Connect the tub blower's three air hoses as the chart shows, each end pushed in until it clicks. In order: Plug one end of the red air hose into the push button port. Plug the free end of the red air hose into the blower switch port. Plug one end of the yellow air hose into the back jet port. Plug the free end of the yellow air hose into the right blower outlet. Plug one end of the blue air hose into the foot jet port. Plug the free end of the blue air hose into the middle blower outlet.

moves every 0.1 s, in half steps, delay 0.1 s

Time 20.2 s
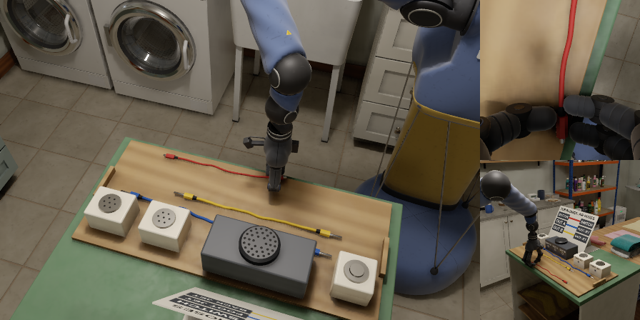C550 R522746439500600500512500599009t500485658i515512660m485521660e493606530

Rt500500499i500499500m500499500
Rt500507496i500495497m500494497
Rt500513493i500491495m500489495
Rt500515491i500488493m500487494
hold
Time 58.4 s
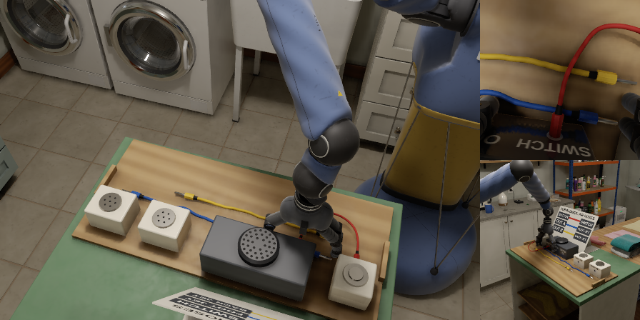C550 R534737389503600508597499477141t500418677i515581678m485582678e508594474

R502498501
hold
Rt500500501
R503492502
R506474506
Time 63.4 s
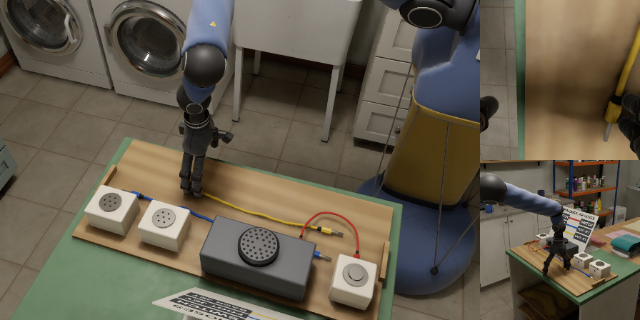C550 R474737445502600507469507405142t500417677i515581678m485581678e493608537

R502472501
R502482501
hold
hold
hold
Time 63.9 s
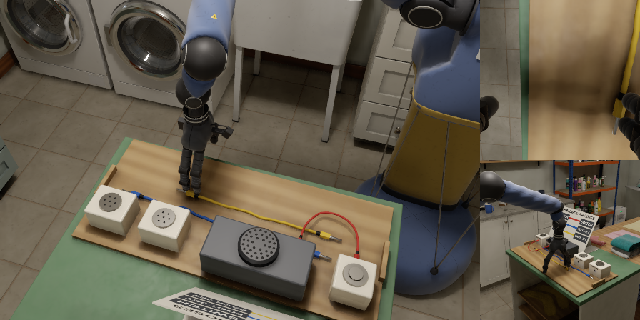C550 R474733445502600507469507405142t500417677i515581678m485581678e494606538

hold
R500496496t500504500i500496500m500495501
R499496490498498499500t500512500i500489500m500487501
R497496482497496501500i500489499m500487500
R496498476496496502500t500508500i500489500m500489500
R497498472496496502500t500505500i500488500m500489500
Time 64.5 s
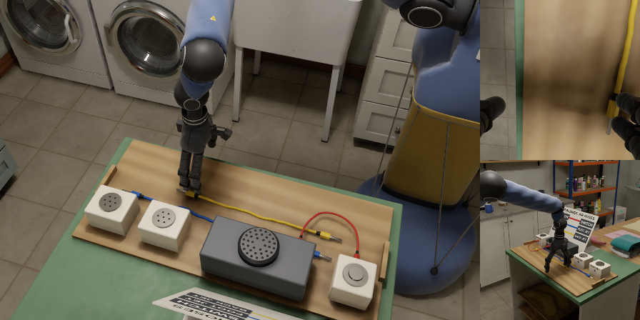C550 R473734443502600506470507405122t500427677i515572678m485570678e494605536

R495498471494496501500t500504499i500487500m500488500
R494498472494496501500t500506499i500488500m500488500
R492498471496496502500t500508500i500488500m500488500
R493500470496496502500t500509500i500488498m500488498
R494500472494494501500t500509500i500488493m500488493
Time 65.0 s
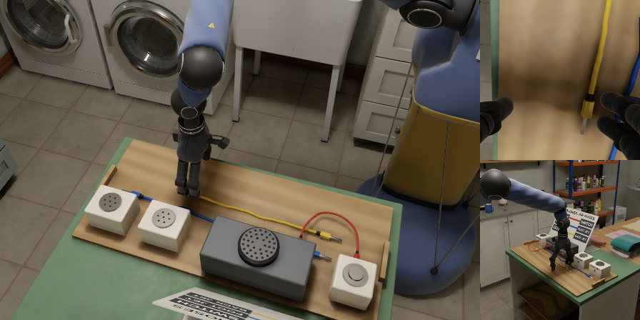C550 R471734434501600503474503404096t500436677i515554678m485554678e494604530

R496502473494494501500t500509500i500488488m500488487
R495508475494496501500t500509500i500487485m500488485
R496526483t500510497i500489489m500489489
R499540494t500512490i500496494m500497494
R502538501t500512485i500498498m500498498
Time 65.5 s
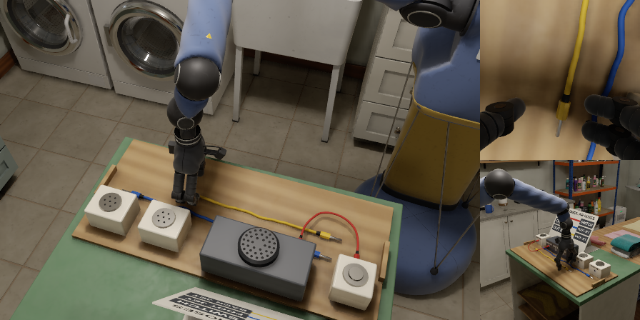C550 R469738427500600500478500403060t500450676i515533662m485533662e494605524

R502526501t500512486i500497500m500497500
R501518498t500510491i500497500m500497500
R499514497t500504500m500499500
Rt500502503i500494498m500494498
R503498499500498500500t500508499i500488496m500489496
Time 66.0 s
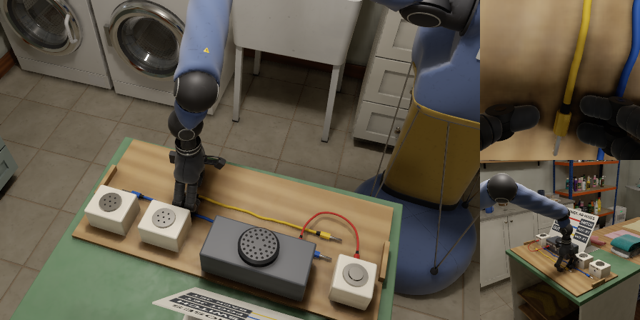C550 R468745427500600499477499403039t500467659i515529660m485528660e492609523

Rt500514494i500485494m500486494
Rt500501498i500505502m500505502
Rt500500501i500501503m500501503
R509496501t500500502i500499504m500500504
R512500500t500504501i500496501m500497502
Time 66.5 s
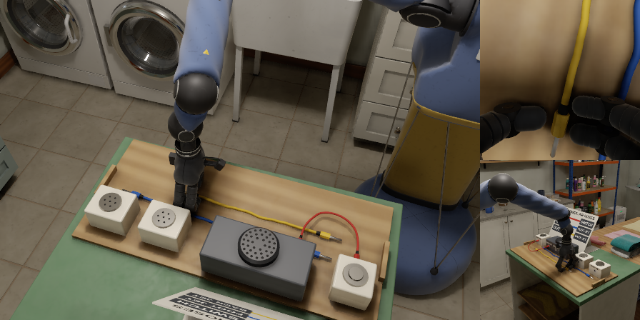C550 R468746426500600499478499402027t500474658i515523659m485523659e492609522

R510500499t500506500i500495500m500496500
Rt500505500i500495500m500495500
Rt500504500i500495500m500495500
Rt500503500i500495500m500495500
Rt500503500i500495500m500495500
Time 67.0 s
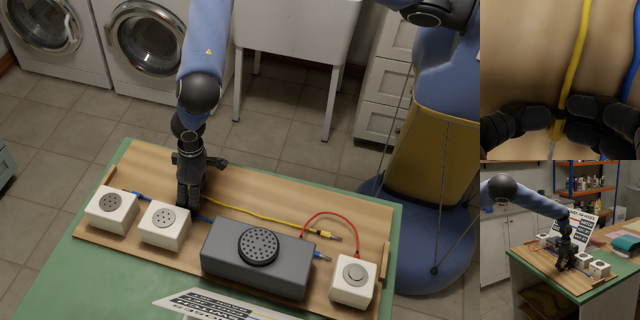C550 R470746426500600499478499402012t500480658i515515660m485516660e492609522

Rt500499500i500495500m500495500
Ri500495500m500501500
Ri500494500m500501500
hold
Ri500494499
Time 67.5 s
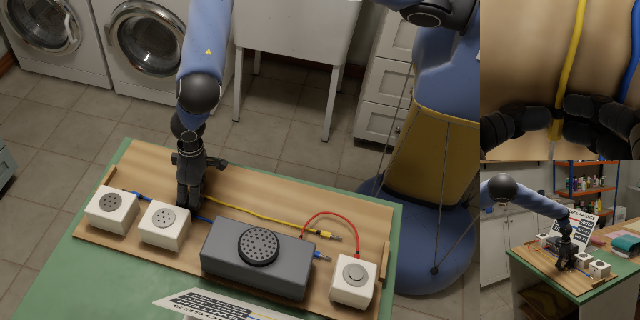C550 R469746426500600499478499402011t500479659i515511661m485514660e492609522

Ri500494499
Ri500494499
Ri500494499
Ri500494499
Rt500508497i500495497m500495497
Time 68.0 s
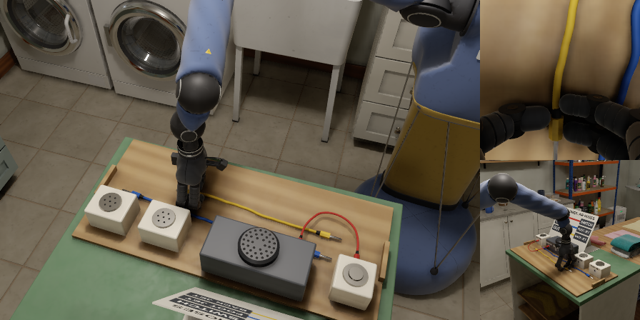C550 R469746426500600499478499402010t500479659i515508661m485514660e492609522

Rt500514494i500490494m500490495
Rt500519490i500486491m500486492
hold
Rm500486493
hold
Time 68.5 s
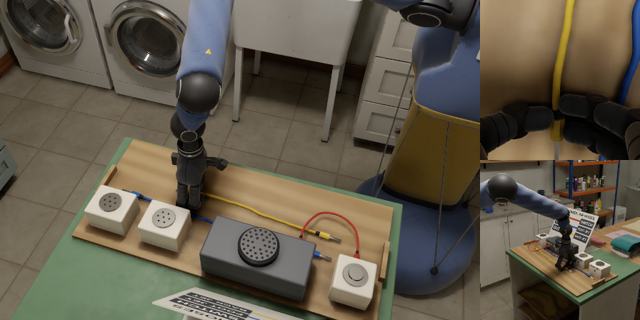C550 R470746426500600499478499402006t500482658i515508660m485513660e492609522

hold
R502490504
R501476506
R501458506500492500500t500515491i500487492
R500448507500484500500t500512494i500489494m500489495
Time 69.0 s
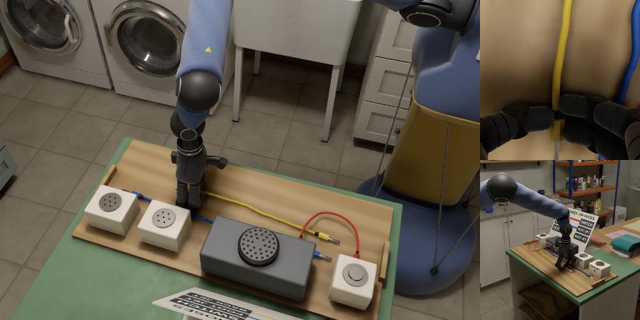C550 R469744427500600499478499402006t500482658i515507660m485513660e492608524

R500456507502468501500
R500470504502454501500
R498482499500450500500t500513493i500488493m500488494
R496490500500448500500t500515491i500487492m500487493
R494494501502448501500t500516491i500486492m500486493
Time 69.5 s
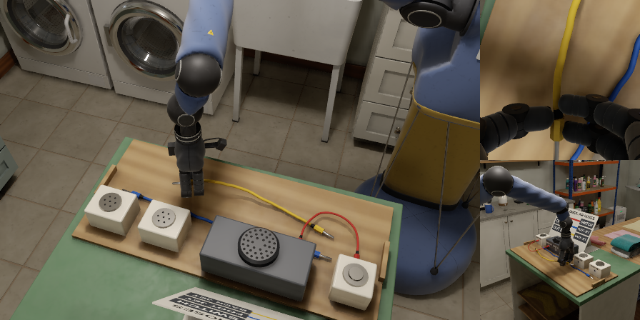C550 R469735427500600499511499401006t500482658i515508661m485513660e495601525

R496494500501448503500t500517490i500485491m500485492
R497494498499450502500
R496494500500450500500
R494496501500450500500
R496500502499448502500
